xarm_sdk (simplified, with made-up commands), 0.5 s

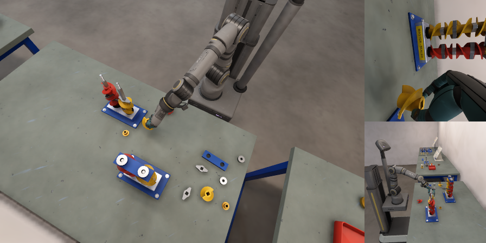R 481 -168 850, 6 -61 -79, 100 9 0, 12, tips 13 22 104, 13 55 105, 6 36 56. Base. Camera 707 47 1502, -41 -12 -90, -44 90 8
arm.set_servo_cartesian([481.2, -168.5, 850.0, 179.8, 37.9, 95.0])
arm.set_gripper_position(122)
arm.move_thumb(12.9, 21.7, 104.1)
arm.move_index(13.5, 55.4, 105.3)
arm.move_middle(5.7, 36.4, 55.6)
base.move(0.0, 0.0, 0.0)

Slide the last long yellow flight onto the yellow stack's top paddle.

arm.set_servo_cartesian([491.7, -223.6, 988.2, 180.2, 38.0, 102.3])
arm.set_gripper_position(0)
arm.move_thumb(13.8, 32.8, 101.4)
arm.move_index(14.8, 43.8, 102.1)
arm.move_middle(5.8, 37.4, 53.0)
base.move(-0.1, 0.2, 0.0)
